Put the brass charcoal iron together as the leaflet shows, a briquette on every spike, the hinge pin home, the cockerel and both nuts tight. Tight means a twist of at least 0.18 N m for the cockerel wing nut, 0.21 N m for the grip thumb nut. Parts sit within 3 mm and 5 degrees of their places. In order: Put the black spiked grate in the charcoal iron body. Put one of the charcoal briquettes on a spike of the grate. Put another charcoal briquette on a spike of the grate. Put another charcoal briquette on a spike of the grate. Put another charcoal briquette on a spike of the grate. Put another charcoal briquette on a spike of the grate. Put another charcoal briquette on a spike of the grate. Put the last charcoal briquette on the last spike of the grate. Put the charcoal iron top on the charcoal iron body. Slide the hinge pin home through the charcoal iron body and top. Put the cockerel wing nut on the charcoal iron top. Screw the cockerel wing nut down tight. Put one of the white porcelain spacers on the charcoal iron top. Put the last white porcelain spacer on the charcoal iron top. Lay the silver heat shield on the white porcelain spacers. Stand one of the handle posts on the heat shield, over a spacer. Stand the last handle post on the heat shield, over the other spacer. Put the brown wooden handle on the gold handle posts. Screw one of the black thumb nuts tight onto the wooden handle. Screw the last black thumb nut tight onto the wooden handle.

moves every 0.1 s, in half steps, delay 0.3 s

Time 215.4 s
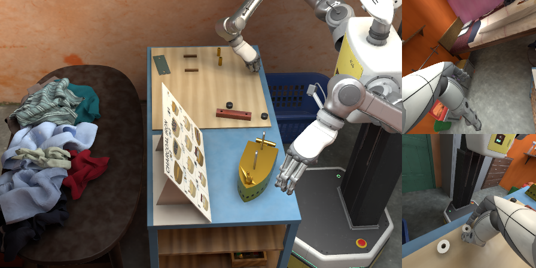C545 R568855704525594523565501424010t515532634i516567636m507547580r489543571e595768757 L566745457500600500572500570104t509510633i525388635m507387635r489387631e665734470

R500448488t501509498i501493498m500500497r500500497
R503438476t500508498m500500497r500500497
R500430459t501509498i502491498m500500497r500500497
R501428445t501511497i502489497m500500497r500501497
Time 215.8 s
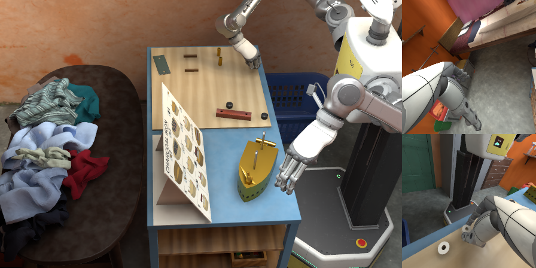C545 R568851704525594523565502424008t515532634i517565635m507548577r489543568e596766758 L566744458500600500572500570104t509510633i525388635m507387635r489387631e665734470

R500428429t501513497i502487496m500500497r500501497e469478480
R500428418t502515496i502486495m500500497r500501497e459478472
R499428412498502500500t501517495i502484494m500500497e454480466
R499432412t502518494i503482493m500500497r500501498
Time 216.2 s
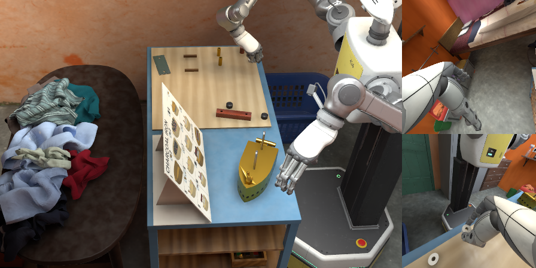C545 R568837696525594523565502424009t515532634i517566636m507548573r489544564e595761756 L566744458500600500572500570104t509510633i525388635m507387635r489387631e665734470

R499440412t502518495m500501497
R499450412498502498500t502518495i503483494r500502499
R499464412t502518495
R498476414t502518494e443496446
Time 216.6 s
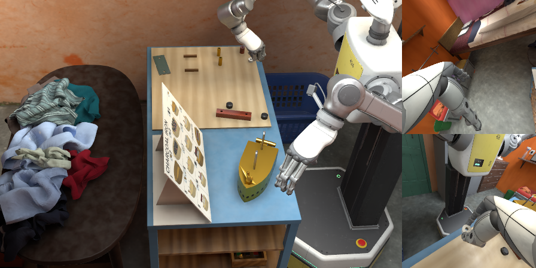C545 R568822678524594523564502424008t516532634i517565635m507548569r489545561e587756750 L566745457500600500572500570104t509510633i525388635m507387635r489387631e665734470

R498486414500502500500t502518494
R498494414t502518494
R501500413498502502500
R501500413e450506435
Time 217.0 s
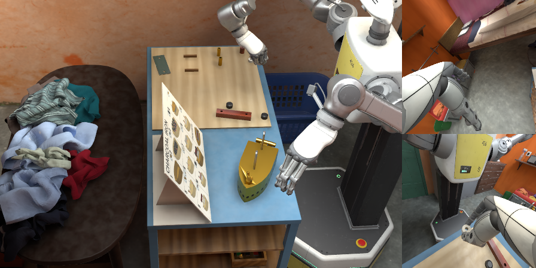C545 R567814659526594523564501423008t516532634i518565635m507549567r489547560e575755740 L566745457500600500572500570104t509510633i525388635m507387635r489387631e665734470

R498500414e452504432
R498500414498502500500e455504428
R498502414e459508429
R498500414498502502500e462508425
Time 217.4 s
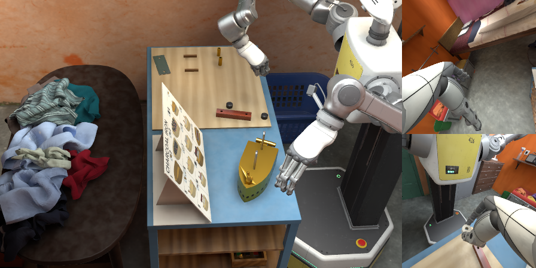C545 R567813641526594523563502423008t516533634i518565636m507549567r489547560e564756727 L566745457500600500572500570104t509510633i525388635m507387635r489387631e665734470

R498500414e466506424
R498500414e469506421
R498500414e473508421
R498500414e477506420
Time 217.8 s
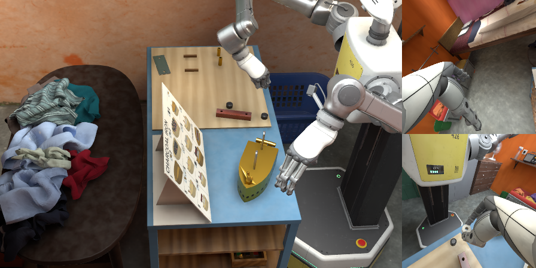C545 R566813622526594523563502422008t516533634i518565636m507549567r489547560e555756712 L566745457500600500572500570104t509510633i525388635m507387635r489387631e665733470

R498502414498502502500e481504419
R498500414e484506415
R498500414e488508416
R498500414498502502500e492506415
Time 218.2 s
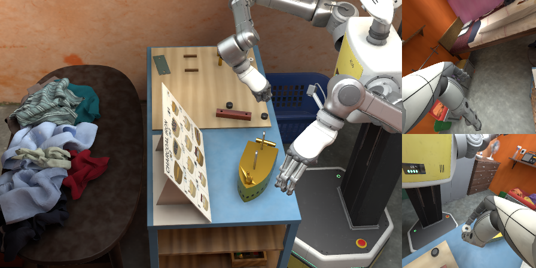C545 R565813604526594523563502422008t516533634i518565636m507549567r489547560e549757695 L566745457500600500572500570104t509510633i525388635m507387635r489387631e665733470

R498500416e496506416
R499500420e500506418
R499500433
R498500449
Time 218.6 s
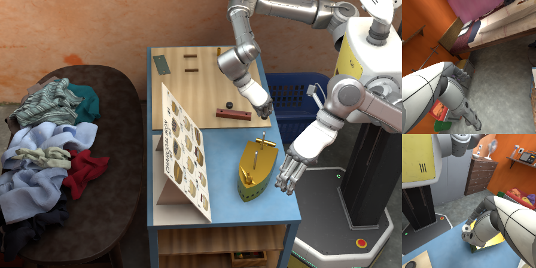C545 R565813585526594523562502422008t516533634i518565636m507549567r489547560e547758677 L566745457500600500572500570104t509510633i525388635m507387635r489387631e665733470

R498500467498502500500
R500500480
Rt504512497i501488496
Rt504508498i500493498
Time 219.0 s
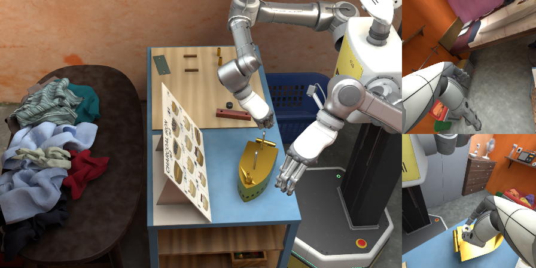C545 R564813570526594523562502421008t516533634i518565636m507549567r489547560e547759663 L566745457500600500572500570104t509510633i525388635m507387635r489387631e665733470

R502498502t504508498
Rt503508498
Rt504507498
R500502500t504507498
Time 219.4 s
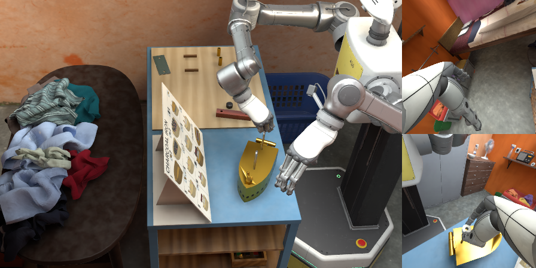C545 R564813567527594522561501421009t516532634i517566636m507549567r489547560e547759660 L566745457500600500572500570104t509510633i525388635m507387635r489387631e665733470

R500504498t504508498
R500504500t504508499
R502502502500500502500t504508499
R502504502t504508498
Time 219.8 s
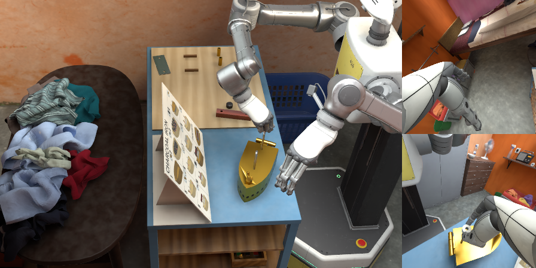C545 R564813567527594522561501421009t516532634i517566636m507549567r489547560e547760660 L566745457500600500572500570104t509510633i525388635m507387635r489387631e665733470

R502506502t504508498
R502508502t504508498
R504508503t504508498
Rt504507498
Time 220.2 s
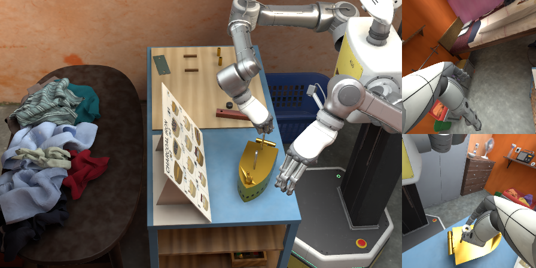C545 R564815567526594522561502421009t516532634i517566636m507549567r489547560e547760659 L566745457500600500572500570104t509510633i525388635m507387635r489387631e665733470

Rt504508498
R502498500t504508498
Rt504508498
R502500502t504508498
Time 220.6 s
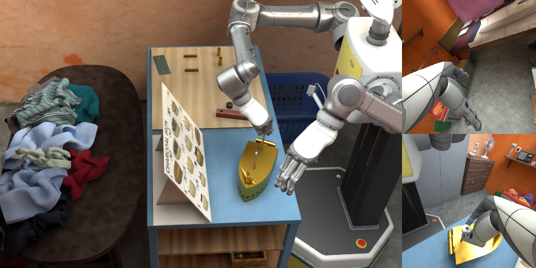C545 R564816567526594522561501421009t516532634i517566636m507549567r489547560e547761659 L566745457500600500572500570104t509510633i525388635m507387635r489387631e665733470

R502504502t504508498
R502514502t504508498e501506496
R502528502t504507498e500514492
R502542502t504507498e499524494
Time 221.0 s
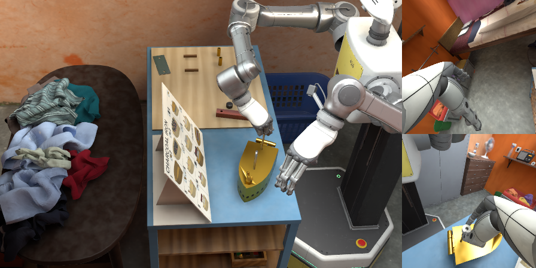C545 R564816567526594522561501421009t516532634i517566636m507549567r489547560e547761659 L566745457500600500572500570104t509510633i525388635m507387635r489387631e665733470

R502554502t504508499e499532494
R502562502t504508499e498538489
R502558502t504508499e498540491
R502550502t504508498e499532494
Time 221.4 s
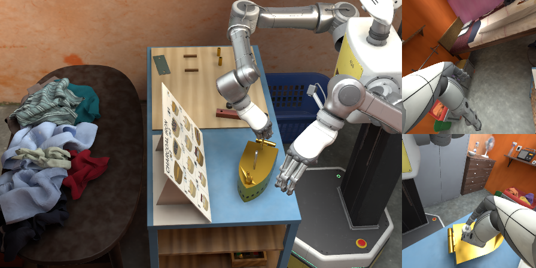C545 R564822567526594522561501421009t516532633i517566636m507549567r489547560e547764659 L566745457500600500572500570104t509510633i525388635m507387635r489387631e665734470

R504536503t504508498
R504520503t504508498
R502508502t504508498
Rt504508498
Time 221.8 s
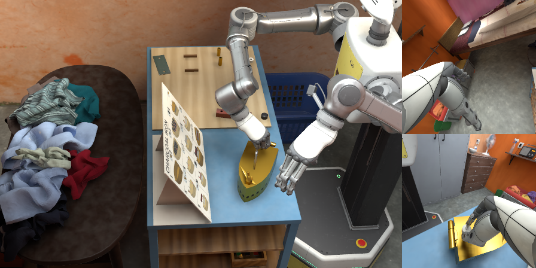C545 R564835567526594522561501421009t516532634i517566636m507549567r489547560e547771658 L566745457500600500572500570104t509510633i525388635m507387635r489387631e665733470

Rt504508498
Rt504508498
Rt504508498
Rt504508498
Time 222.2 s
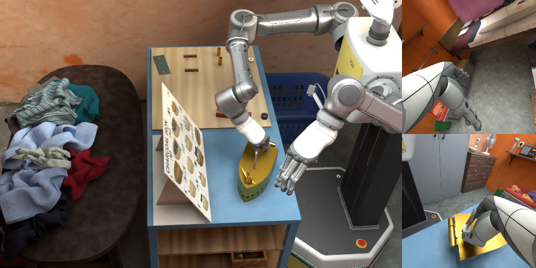C545 R564838567526594522561501421009t516533634i517566636m507549567r489547560e547773658 L566745457500600500572500570104t509510633i525388635m507387635r489387631e665733470

Rt504508498
Rt504508498
Rt504507498
R504498503t504507498
Rt504508498
Rt504508498
R502498502t502504499i500496499
Rt500499500i500499500
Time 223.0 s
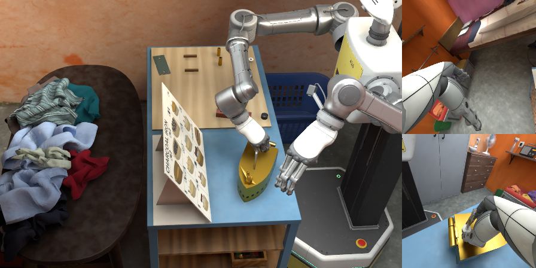C545 R564838567526594522561501421009t516532634i517566636m507549567r489547560e547773658 L566745457500600500572500570104t509510633i525388635m507387635r489387631e665733470

Ri500501500
hold
Rt500499500i500501500
Ri500501500
Rt499495500i499506500m500500501
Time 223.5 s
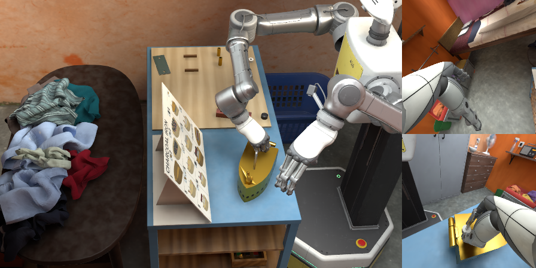C545 R564837567526594522561501421011t515531634i517567636m507549567r489547560e547773658 L566745457500600500572500570104t509510633i525388635m507387635r489387631e665733470

Rt499494500i499510499m500500502r500498505
Rm500498507r500499505
Rt500499500i500504499m500497509r500499506
R502492502t500501500i500499500m500499508r500499505
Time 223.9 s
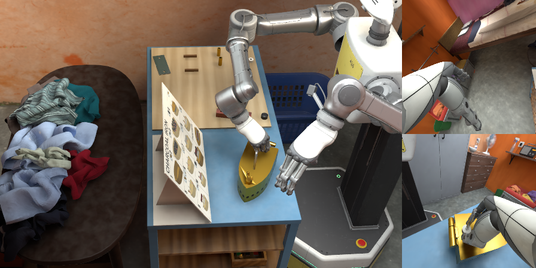C545 R564837567526594522561501421014t515529634i517570636m507549568r489547560e547773658 L566745457500600500572500570104t509510633i525388635m507387635r489387631e665733470

R502484502m499500505r500498505
R502466502
R502446502m500501502r500499502
R502430502e502458500
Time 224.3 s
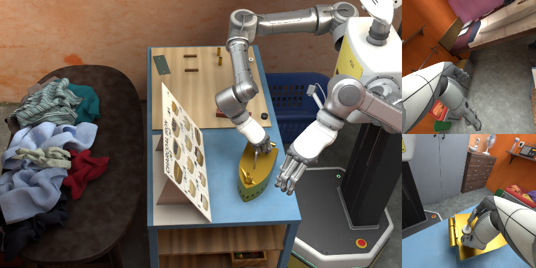C545 R564837567526594522561501421020t514525634i516577635m507546577r489545567e547772658 L566745457500600500572500570104t509510633i525388635m507387635r489387631e665733470

R504420503
R502422502
R502434502
R502452511
